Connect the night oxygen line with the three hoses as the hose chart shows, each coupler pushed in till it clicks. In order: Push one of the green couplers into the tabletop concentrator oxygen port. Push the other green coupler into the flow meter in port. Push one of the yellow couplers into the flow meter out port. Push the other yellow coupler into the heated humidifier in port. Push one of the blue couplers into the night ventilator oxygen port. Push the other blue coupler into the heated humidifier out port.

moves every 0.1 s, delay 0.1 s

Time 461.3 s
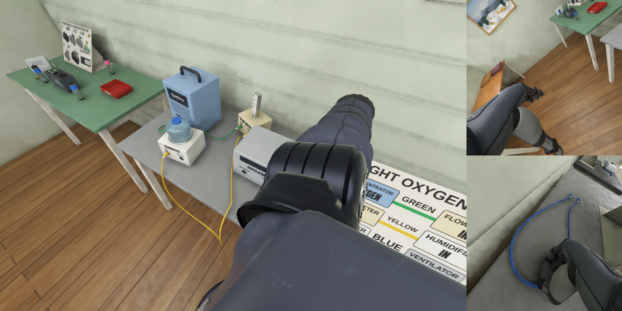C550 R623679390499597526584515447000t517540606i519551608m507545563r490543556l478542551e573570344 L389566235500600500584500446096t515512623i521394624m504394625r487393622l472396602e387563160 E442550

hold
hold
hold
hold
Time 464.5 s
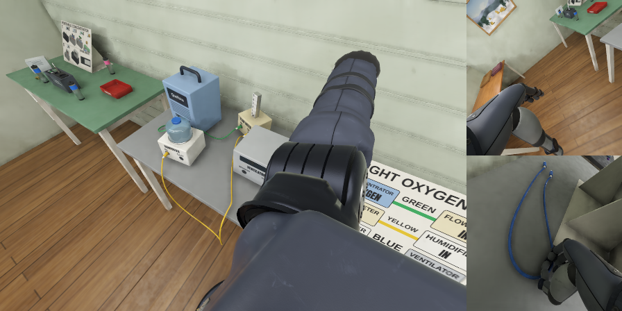C550 R588678363487597522582523447000t517540606i519551608m507545563r490543556l478542551e567549351 L389566235500600500584500446096t515512623i521394624m504394625r487393622l472396602e387563159 E442550

R499501498
R497501494
R494500490500499501500
R491500486
R489501483500500502500
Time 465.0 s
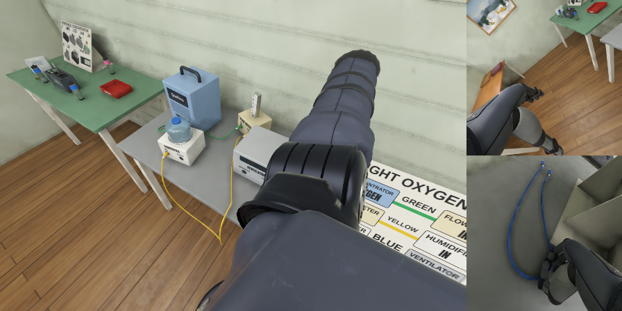C550 R587678360486597522582523448000t517540606i519551608m507545563r490543556l478542551e566548351 L389566235500600500584500446096t515512623i521394624m504394625r487393622l472396602e387563159 E442550

R488501482501500502500
R487501482
R486501482500500501500
R486501483
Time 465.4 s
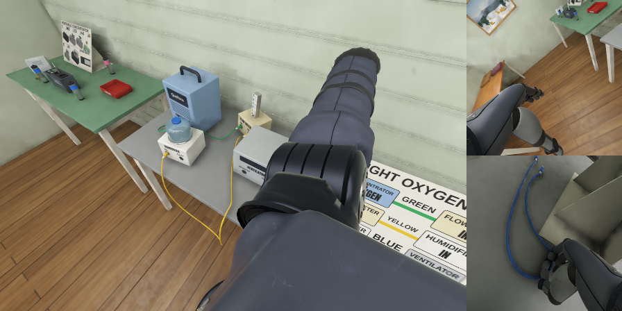C550 R582678353485596523582525448000t517540606i519551608m507545563r490543556l478542551e566548351 L389566235500600500584500446096t515512623i521394624m504394625r487393622l472396602e387563159 E442550

R486501484
R485501484
R484501484
R484501484
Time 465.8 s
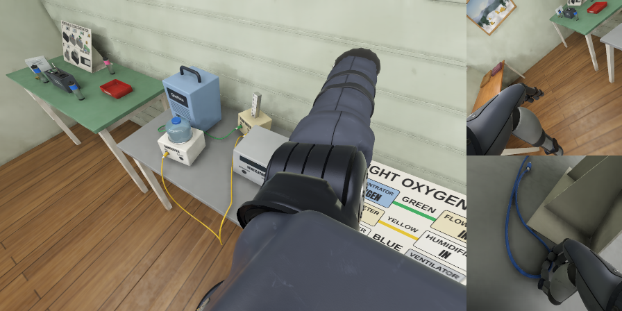C550 R575678345484596522582525448000t517540606i519551608m507545563r490543556l478542551e566548351 L389566235500600500584500446096t515512623i521394624m504394625r487393622l472396602e387563159 E442550

R486501483
R487501482501499499500
R487501482
R487501482502499499500
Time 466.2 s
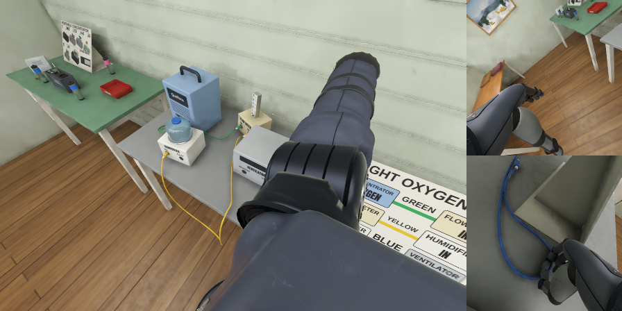C550 R569678338485596523582525449000t517540606i519551608m507545563r490543556l478542551e567550351 L389566235500600500584500446096t515512623i521394624m504394625r487393622l472396602e387563159 E442550

R487501482502499498500
R487501482
R487501482501499498500
R487501482502499498500
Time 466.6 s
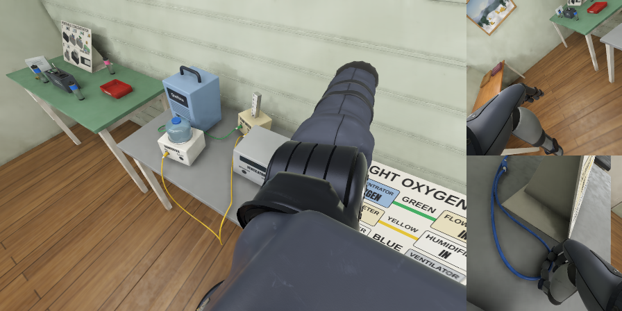C550 R563678330487596525583524450000t517540606i519551608m507545563r490543556l478542551e568554350 L389566235500600500584500446096t515512623i521394624m504394625r487393622l472396602e387563159 E442550

R485501481502499497500
R485501481502499496500
R485501481503499496500
R485501483502499497500
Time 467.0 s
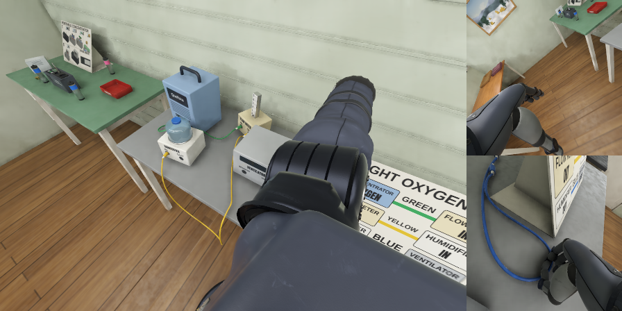C550 R558678323490596527585522452000t517540606i519551608m507545563r490543556l478542551e570562348 L389566235500600500584500446096t515512623i521394624m504394625r487393622l472396602e387563159 E442550

R485501486502499497500
R483502489502499496500
R481501493501499496500
R478501496500500497500
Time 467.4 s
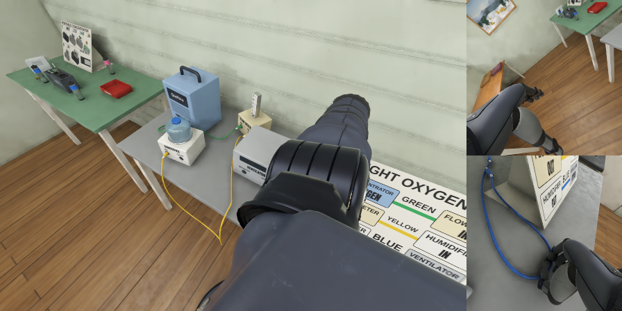C550 R551678316495595530587519455000t517540606i519551608m507545563r490543556l478542551e571572345 L389566235500600500584500446096t515512623i521394624m504394625r487393622l472396602e387563159 E442550

R476502499500500497500
R475502502500500497500
R476501505500500497500
R478501507
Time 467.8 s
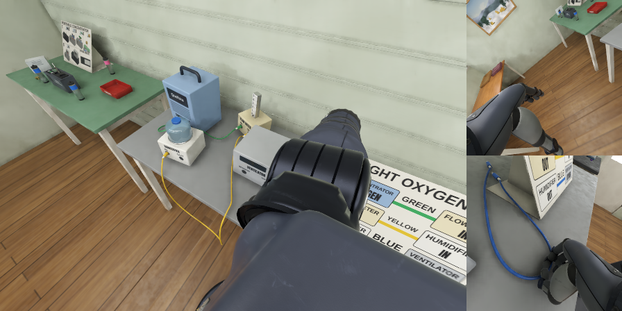C550 R541678316499595530588515455000t517541605i519551607m507545563r490543556l478542551e569581342 L389566235500600500584500446096t515512623i521394624m504394625r487393622l472396602e387563159 E442550

R480502509500500498500
R480501510
R479501512499500499500
R482502512499500498500
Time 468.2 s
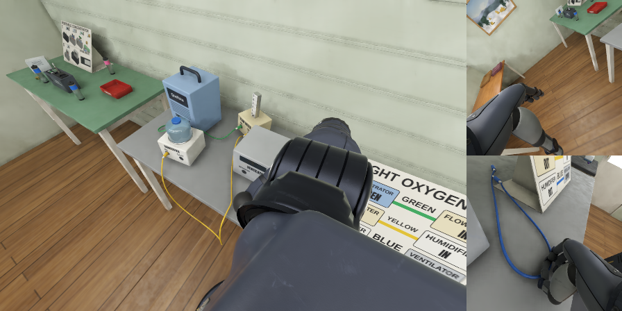C550 R534678318502595530588513455000t517541605i519551607m507545563r490543556l478542551e565587342 L389566235500600500584500446096t515512623i521394624m504394625r487393622l472396602e387563159 E442550

R486501510
R490501508
hold
R498501502
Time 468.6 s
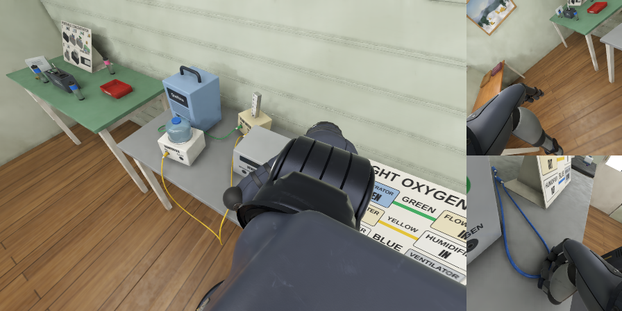C550 R526678323503596529588511455000t517541605i519551607m507545563r490543556l478542551e562590342 L389566235500600500584500446096t515512623i521394624m504394625r487393622l472396602e387563159 E442550

hold
hold
hold
R501491500t501508496i501492495
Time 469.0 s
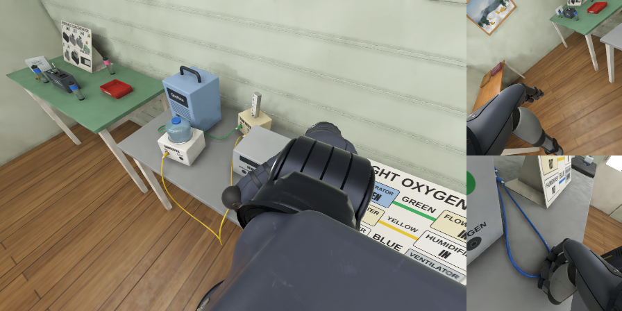C550 R526678323503596529589511455000t517541605i519551607m507545563r490543556l478542551e561590342 L389566235500600500584500446096t515512623i521394624m504394625r487393622l472396602e387563159 E442550

R504482501i502491495
R515480501500502501500t501506498i500495497m500500503r500499502l500499501
R526482499500504504500t501500500i499501499m500499506r500496504l501498505
R537484498501504505500t501496501i499506500m500499509r500498508l501498507
